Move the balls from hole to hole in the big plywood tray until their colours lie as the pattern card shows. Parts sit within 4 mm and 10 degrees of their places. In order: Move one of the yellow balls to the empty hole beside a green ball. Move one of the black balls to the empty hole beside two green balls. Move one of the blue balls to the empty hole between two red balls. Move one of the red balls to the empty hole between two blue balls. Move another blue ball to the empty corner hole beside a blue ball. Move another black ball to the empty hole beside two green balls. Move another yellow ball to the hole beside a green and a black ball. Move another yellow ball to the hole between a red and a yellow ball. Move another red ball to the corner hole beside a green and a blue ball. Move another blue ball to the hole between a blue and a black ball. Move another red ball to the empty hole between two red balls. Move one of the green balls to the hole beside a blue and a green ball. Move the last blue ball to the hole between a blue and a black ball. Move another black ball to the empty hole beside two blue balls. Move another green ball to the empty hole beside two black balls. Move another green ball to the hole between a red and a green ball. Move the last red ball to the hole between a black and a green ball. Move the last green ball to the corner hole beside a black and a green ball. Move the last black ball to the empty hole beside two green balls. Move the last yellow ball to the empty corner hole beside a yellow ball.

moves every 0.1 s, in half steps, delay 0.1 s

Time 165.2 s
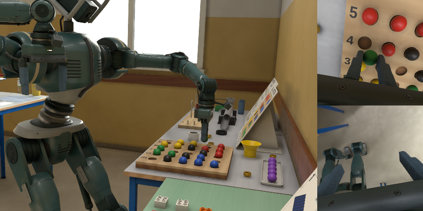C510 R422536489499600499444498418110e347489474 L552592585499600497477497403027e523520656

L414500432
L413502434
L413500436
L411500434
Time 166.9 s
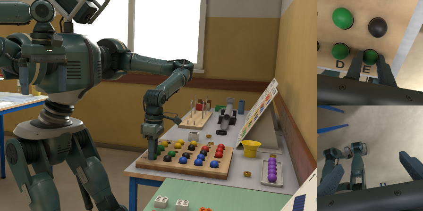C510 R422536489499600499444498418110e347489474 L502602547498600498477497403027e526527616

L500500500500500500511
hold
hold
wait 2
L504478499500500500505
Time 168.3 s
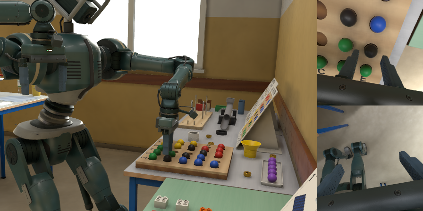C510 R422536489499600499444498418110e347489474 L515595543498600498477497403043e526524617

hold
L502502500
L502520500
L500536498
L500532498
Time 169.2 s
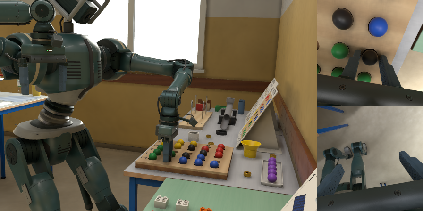C510 R422536489499600499444498418110e347489474 L516602543498600498477497403033e526527616

hold
hold
hold
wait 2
L500488500
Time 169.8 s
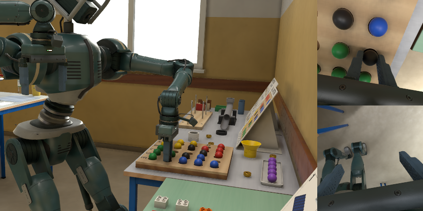C510 R422536489499600499444498418110e347489474 L516601543498600498477497403028e526527616

L501472506
L508454525
L513448548
L519464574e507468574
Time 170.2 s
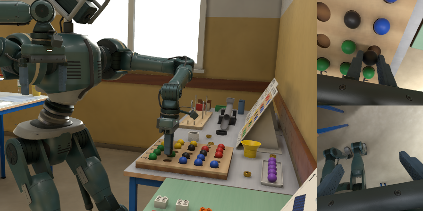C510 R422536489499600499444498418110e347489474 L517594547498600497477497403027e526524619

L525488589e502480588
L525510589
L520528577
L514538550
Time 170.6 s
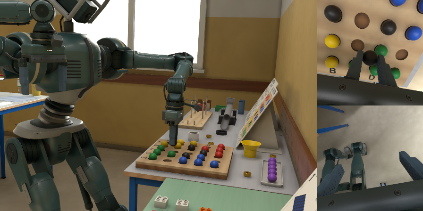C510 R422536489499600499444498417110e347489474 L522593565498600497477497403027e527520637

L508542525
L502536510
L500524502
hold
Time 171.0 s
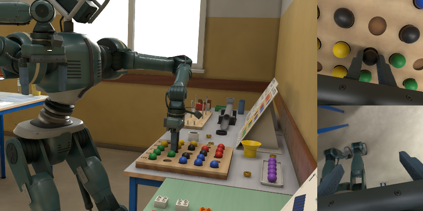C510 R422536489499600499444498418110e347489474 L523601570498600498477498403027e526524643

L500504498
hold
hold
L500500500500500500514
L500500500500500500511
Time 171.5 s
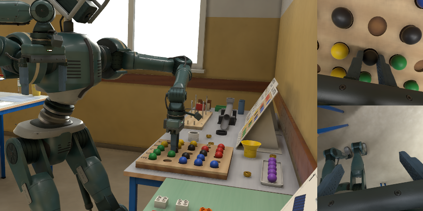C510 R422536489499600499444498418110e347489474 L523602570498600498477498403027e526525643

hold
hold
hold
hold
L500482500500500500505
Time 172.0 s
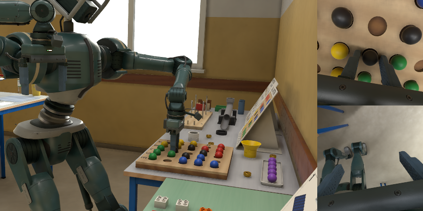C510 R422536489499600499444498418110e347489474 L523602570498600498477498403038e526525643

L497464505
L482456531
L468462557
L462478568
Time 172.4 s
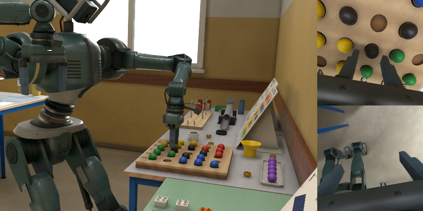C510 R422536489499600499444498418110e347489474 L521595572498600498477497403043e525522647

L463496564
L474510545
L485514526
L493510512
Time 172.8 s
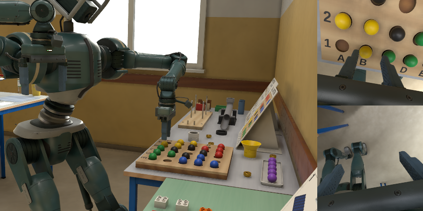C510 R422535489499600499444498417110e347489474 L514593585499600497477497403043e521521659

hold
hold
hold
L500522500
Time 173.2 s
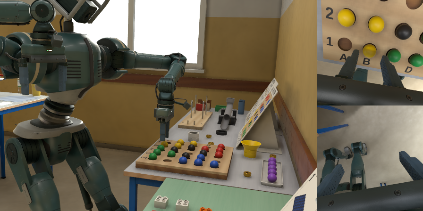C510 R422536489499600499444498418110e347489474 L513595587498600498477497403043e521522661

L500542500e504510489
L500538500
L500520500500500498460
L500506500500500498460
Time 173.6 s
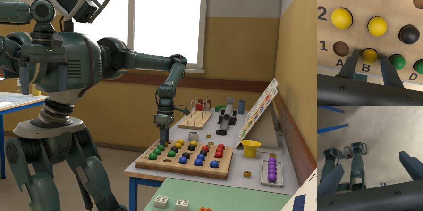C510 R422536489499600499444498417110e347489474 L513601587498600498477498403042e521523659

L500500500500500500463
hold
hold
hold
L500482502
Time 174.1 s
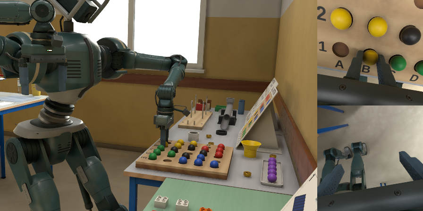C510 R422536489499600499444498417110e347489474 L513602587499600498477498403028e521524659

L502466510
L511462537
L517472564
L516502562
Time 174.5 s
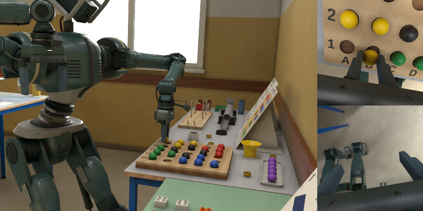C510 R422536489499600499444498418110e347489474 L514596590499600498477498403027e519521664

L513532546
L508538525
L502528510
L500514500
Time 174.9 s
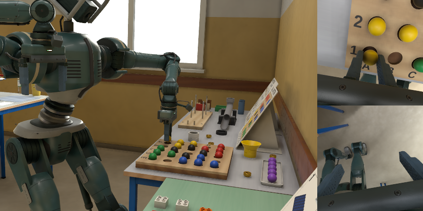C510 R422536489499600499444498418110e347489474 L517600601499600498477498403027e513522674

hold
hold
hold
L500500500500500500514
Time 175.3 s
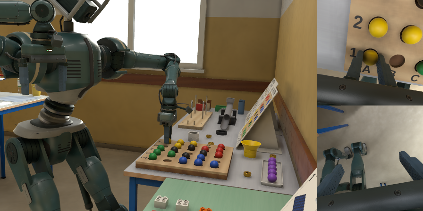C510 R422536489499600499444498418110e347489474 L517602601499600498477498403027e513522673

L500500500500500500511
hold
hold
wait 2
L500484500500500500505
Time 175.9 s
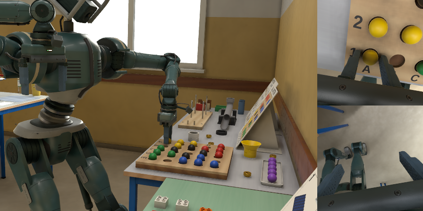C510 R422536489499600499444498418110e347489474 L517602601499600498477498403038e513522673

L500464500
L504438501
L512418506500500500540
L525412511500500500540
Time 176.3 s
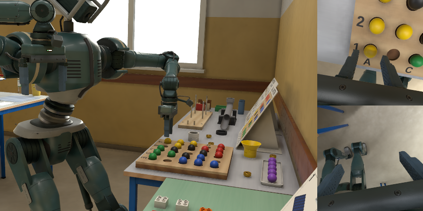C510 R422536489499600499444498418110e347489474 L518592601499600498477498403048e512520675

L534412515500500500540
L541418517500500502540
L541428517500500502540
L539438516
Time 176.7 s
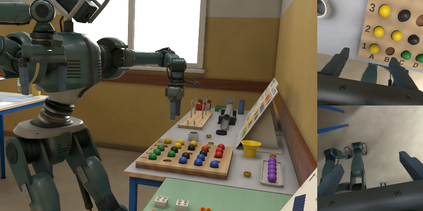C510 R422536489499600499444498418110e347489474 L525573604498600497477497403083e508517680

L531452511
L524468507
L515482505
L509492502
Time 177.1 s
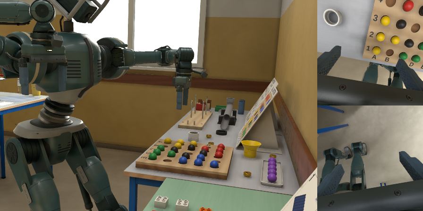C510 R422536489499600499444498418110e347489474 L531564607498600497477497403110e507515681

hold
hold
hold
hold
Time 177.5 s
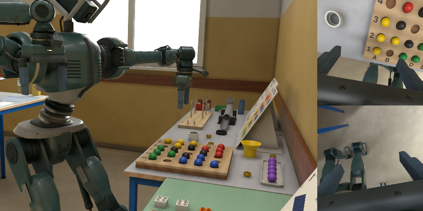C510 R422536489499600499444498418110e347489474 L532563607498600498477497403110e508515681

hold
hold
hold
hold
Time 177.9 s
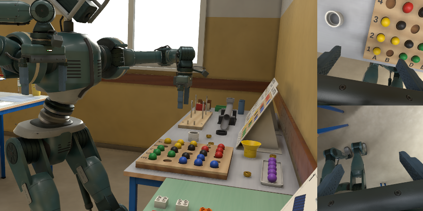C510 R422536489499600499444498418110e347489474 L532563607498600498477497403110e508515681

done
